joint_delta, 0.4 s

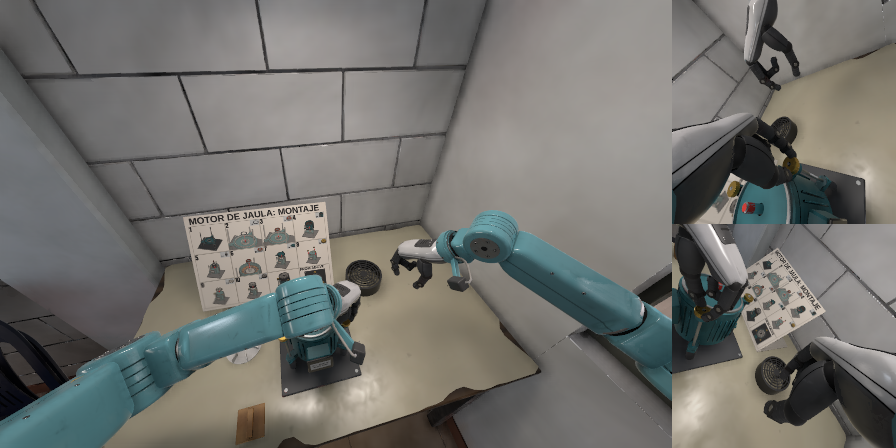R joints 46 50 -44 115 60 -68 8, 468 -189 987, 0 1 -100, 75 66 0, 23, tips 15 20 124, 15 73 126, 6 43 74. L joints 48 15 -68 119 21 -91 48, 384 -33 958, 0 0 -100, -86 51 0, 0, tips 5 -38 124, 25 -58 126, 7 -45 69. Torso joints 365. Base. Camera 135 -3 1432, 77 -3 -63, -4 -100 0

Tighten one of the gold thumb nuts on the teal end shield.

R500500500499500500500499t500500500i500500500m500500500 L500501500499500502499505t499506500i502495500m500500500 B500500500
